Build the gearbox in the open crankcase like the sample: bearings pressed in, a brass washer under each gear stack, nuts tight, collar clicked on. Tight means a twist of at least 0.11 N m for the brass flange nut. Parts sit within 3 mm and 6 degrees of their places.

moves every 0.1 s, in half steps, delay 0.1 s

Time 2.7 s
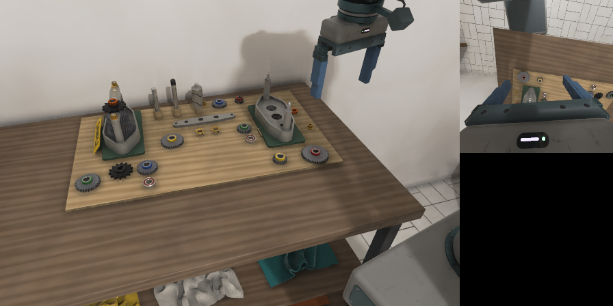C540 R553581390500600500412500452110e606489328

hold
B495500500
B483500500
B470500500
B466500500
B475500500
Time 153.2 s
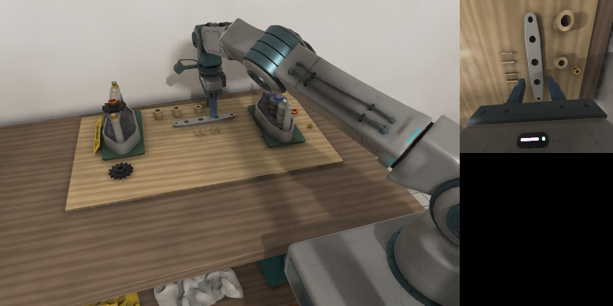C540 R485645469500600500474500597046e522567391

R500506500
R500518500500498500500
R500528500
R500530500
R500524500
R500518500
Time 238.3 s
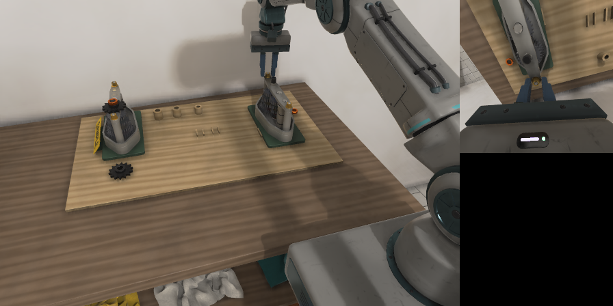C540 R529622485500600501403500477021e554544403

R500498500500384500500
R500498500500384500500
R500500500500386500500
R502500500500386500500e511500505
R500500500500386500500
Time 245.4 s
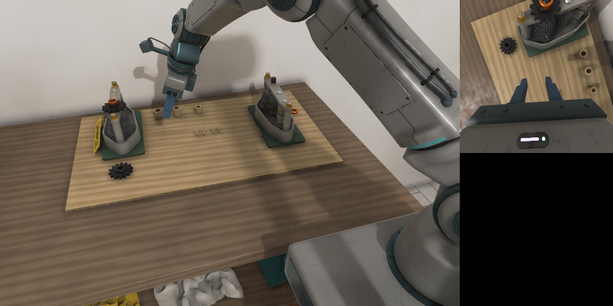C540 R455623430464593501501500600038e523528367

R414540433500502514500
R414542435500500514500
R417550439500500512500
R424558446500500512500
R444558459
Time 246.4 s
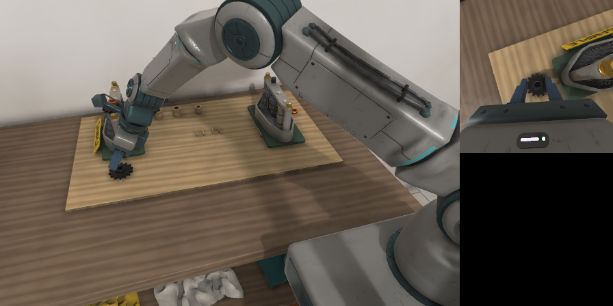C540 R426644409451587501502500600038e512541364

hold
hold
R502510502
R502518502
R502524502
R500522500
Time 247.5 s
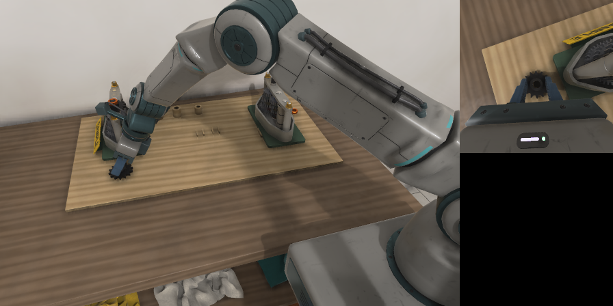C540 R427649409451587501502500600038e511544366

hold
R500500500500500500462
hold
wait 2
R504486501
R509460505
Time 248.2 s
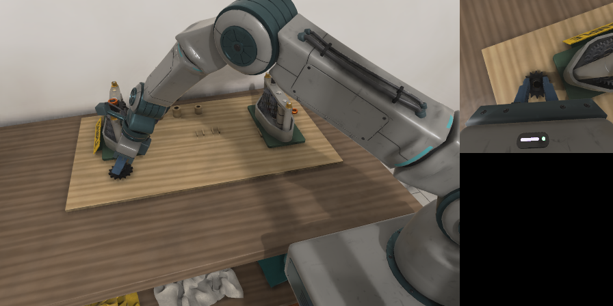C540 R427649409451587501502500600027e511544366

R524434515
R547424530
R569428545
R580436551
R584444551
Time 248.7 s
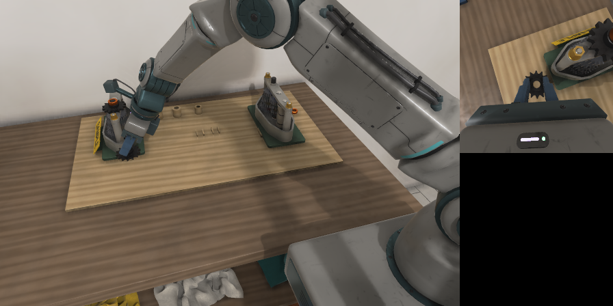C540 R437634416450587501502500600027e521530367

R586450551
R588454554
R591456556
R591460556
R590462554
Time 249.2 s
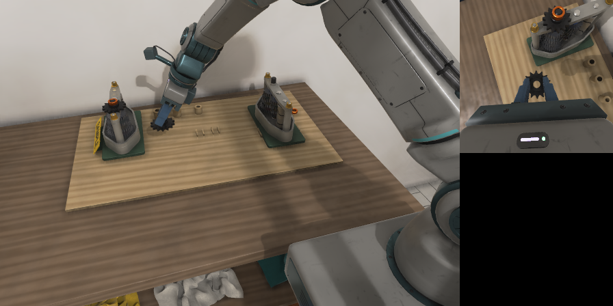C540 R460622429450587501502500600027e535520372

R591464556
R591466558
R593470560
R593472560
R593474560
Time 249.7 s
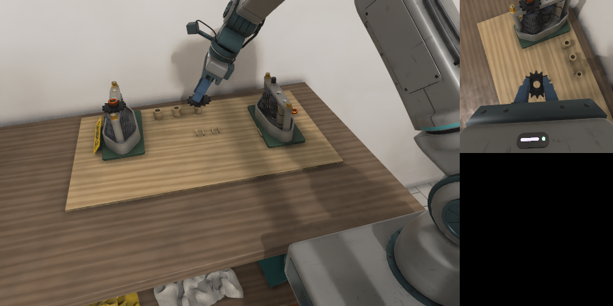C540 R483613444451587501502500600027e547515377

R591476558
R591478558
R595480557
R597484559
R597490559e531514532
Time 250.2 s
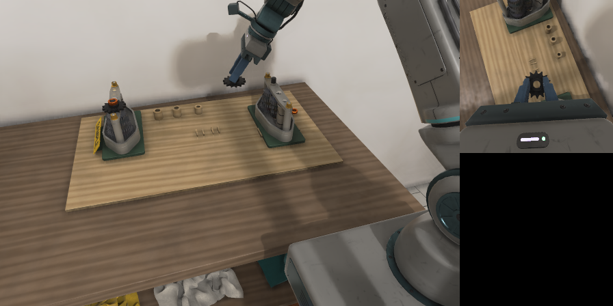C540 R507608458451587501502500600027e558516383

R595496559
R591504558
R577516548
R553528531
R526530515
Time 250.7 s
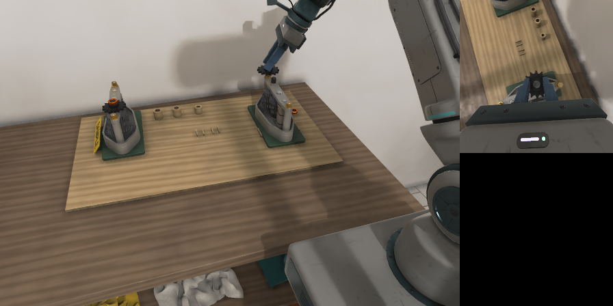C540 R529609472450587501502500600027e565522392

R509516507
hold
hold
R500498498
hold
hold
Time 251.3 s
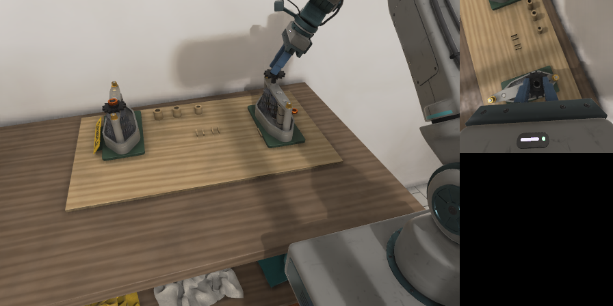C540 R531612473451587501502500600027e565523393

hold
R500498498
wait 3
R500502502
R498504502
R498508502
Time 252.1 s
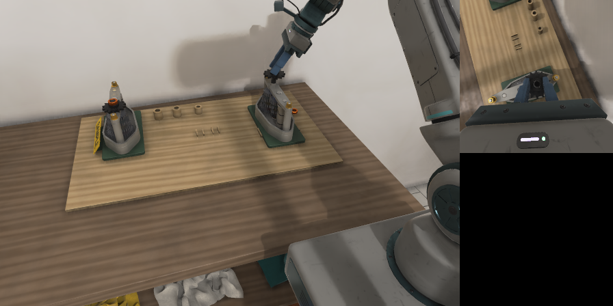C540 R531612473451587501502500600027e565523393

R500512500
R502516498
R502518498
R500522500
R500524500
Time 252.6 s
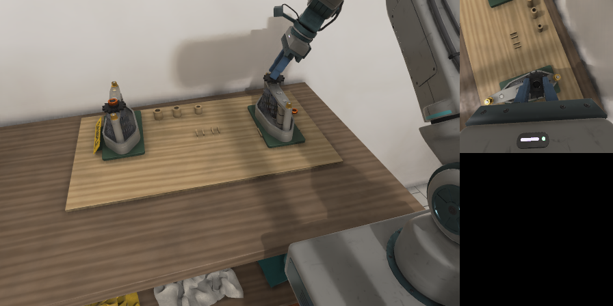C540 R531617473451587501502500600027e565525394

R500520500
R500512500
R500506500
hold
hold
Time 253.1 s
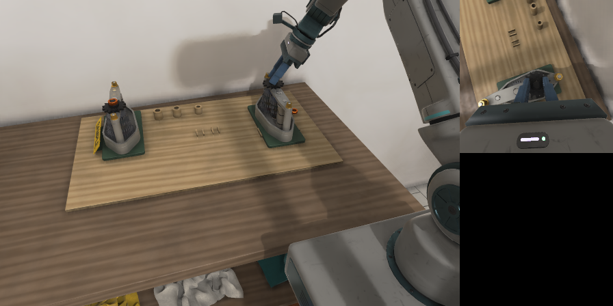C540 R531620473450587501502500600027e565526395

R502500500500500500515
R502500500500500500511
hold
hold
R500496500
R500480500
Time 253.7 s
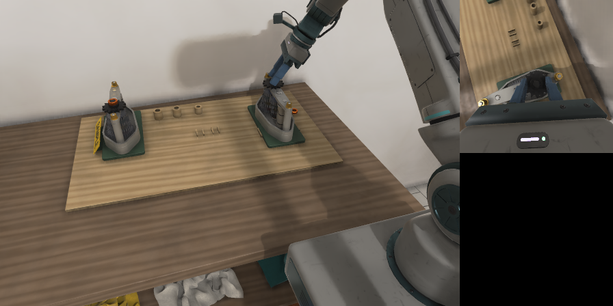C540 R531620473450587501502500600038e565526395

R504462501
R519464507
R536484515
R556516523
R564544527
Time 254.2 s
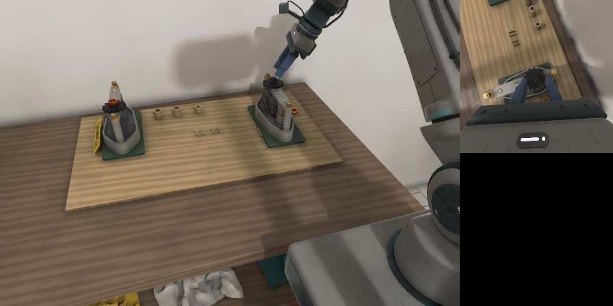C540 R537615476451587501502500600038e568525396

R562568528
R554582523
R541590517
R530590512
R517580506
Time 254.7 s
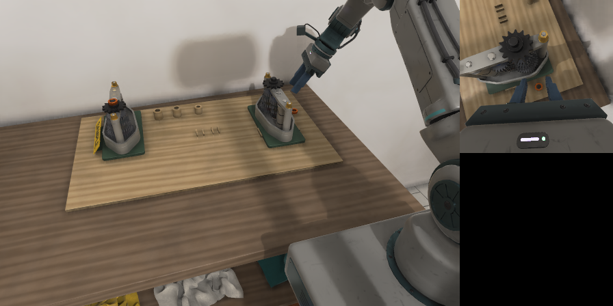C540 R550635481450587501501500600038e575538405

R508562503
R502534500
hold
hold
hold
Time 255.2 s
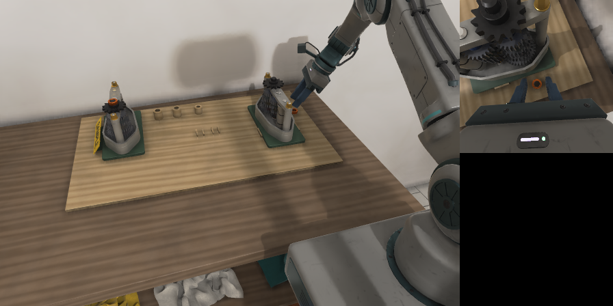C540 R551644481450587501502500600038e576543408

R500510500
R500524498
R500532498
R502530500
R502522500
R500516500
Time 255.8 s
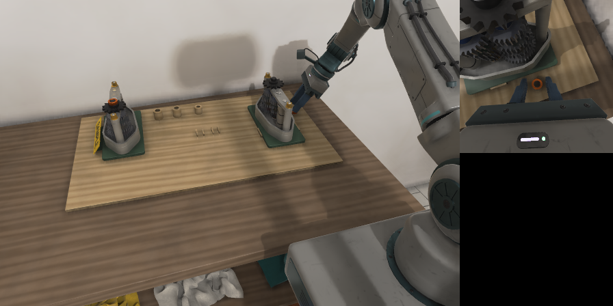C540 R551650481450587501502500600038e576546410

R500508500
hold
hold
R500500498
R500500498500500500462
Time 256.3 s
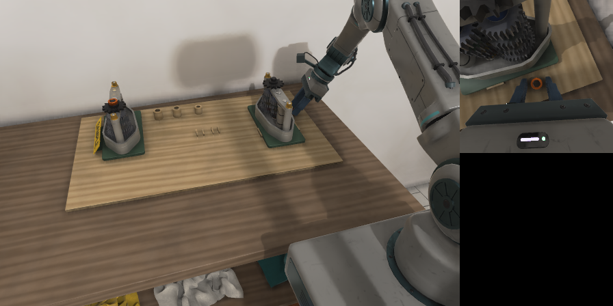C540 R551651481450587501502500600038e576547410

hold
hold
R500500500
R500494500
R500468500
R500438500
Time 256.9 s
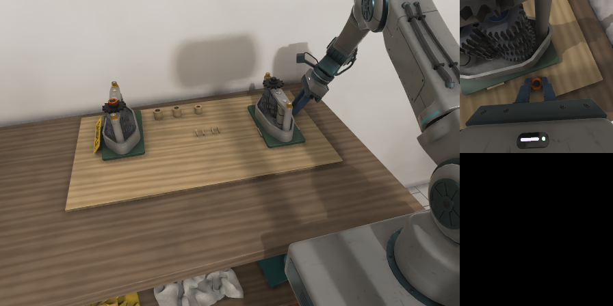C540 R551650481450587501502500600024e576546409

R496410499
R487398496e483444468
R477394491
R466398485
R453406480
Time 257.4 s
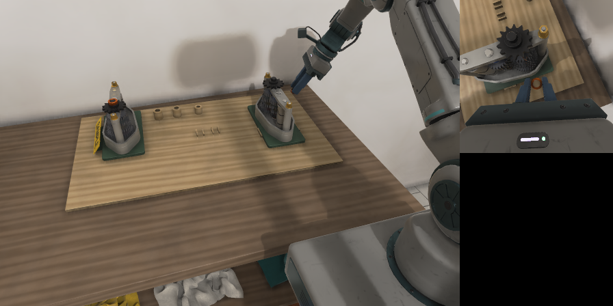C540 R548627480450587501502500600024e572531401

R445416479
R438436476
R440458476
R455492480
R470516488
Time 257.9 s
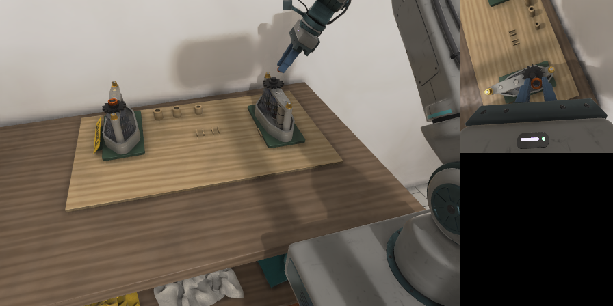C540 R534610474451587501502500600024e566523393

R487520494
R496508499
hold
hold
hold
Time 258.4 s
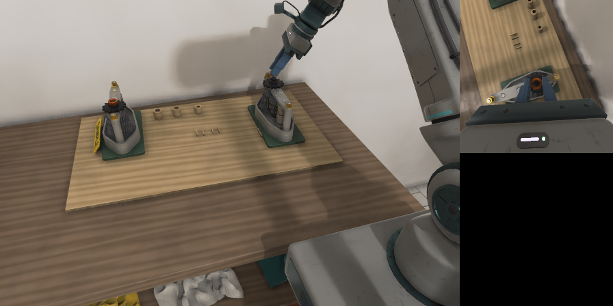C540 R531613473450587501502500600024e566523393

hold
R500500502
hold
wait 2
R500504498
R500506498
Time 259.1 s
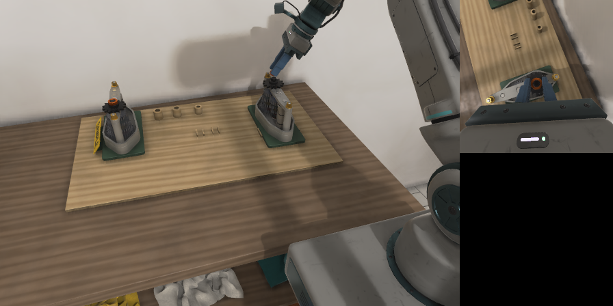C540 R531614473450587501502500600024e566523394

R500510498
R500514500
R500518500
R500520500
R502518500
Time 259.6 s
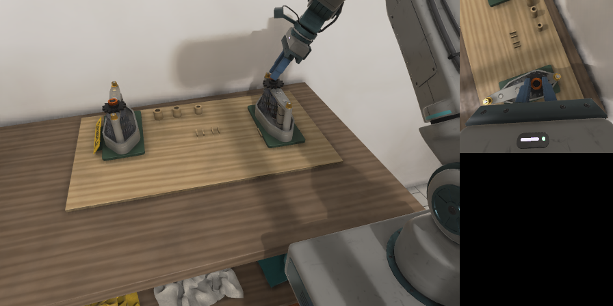C540 R531617473450587501502500600024e565525395

R502514500
R500510500
hold
hold
R500504498500500498517
R500500500
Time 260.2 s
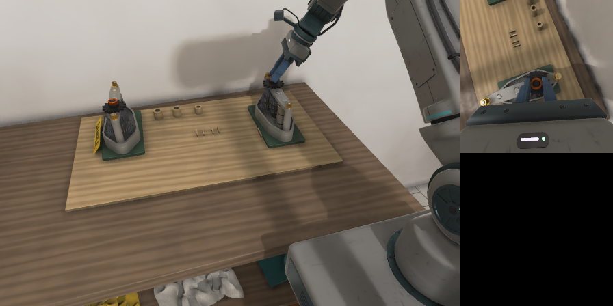C540 R531618473450587501502500600028e566525395

R500498500
hold
R500496500
R500492500
R500470498
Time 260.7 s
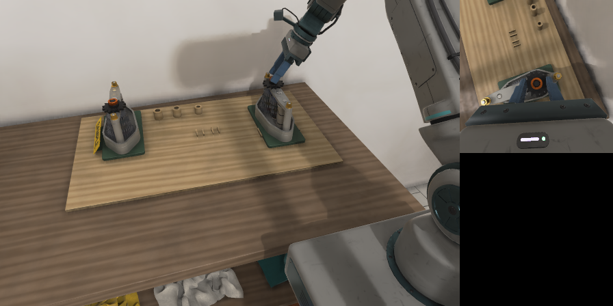C540 R531617473451587501502500600041e565525395

R503446494
R507426481
R511422466
R519432445
R525448432
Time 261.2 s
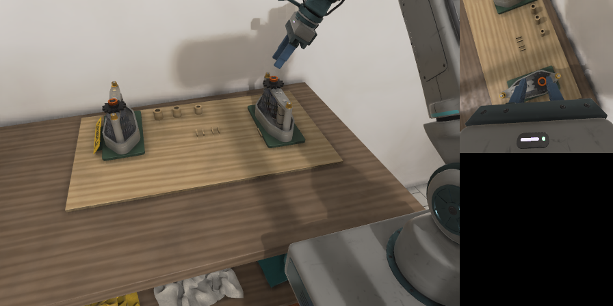C540 R533601466451587501502499600041e567514385

R527468434
R523484446
R512496470498500500500
hold
hold
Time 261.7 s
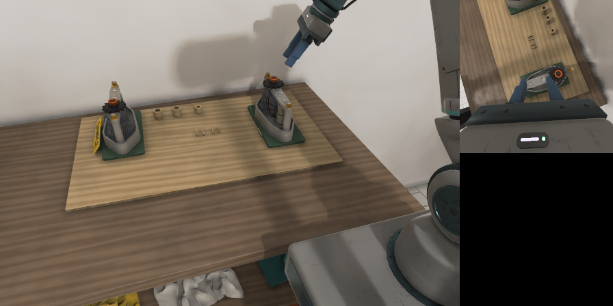C540 R538597455450587501502500600041e570506376

hold
hold
hold
hold
hold
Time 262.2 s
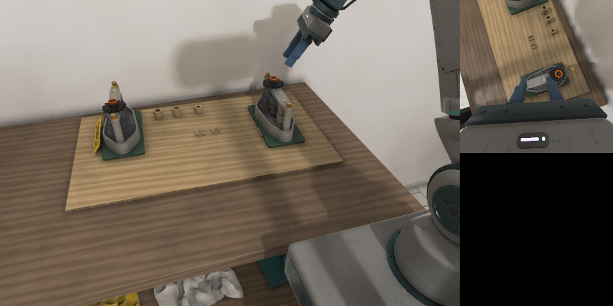C540 R538597455451587501502500600041e570506376

hold
hold
hold
hold
hold
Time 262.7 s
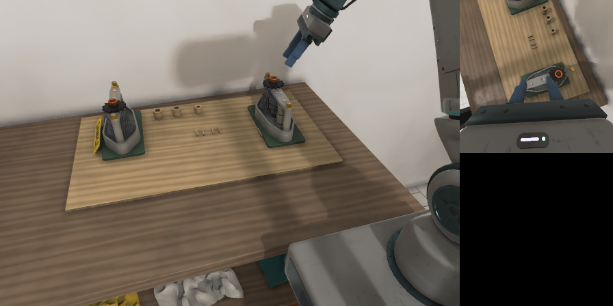C540 R538597455451587501502500600041e570506376

done
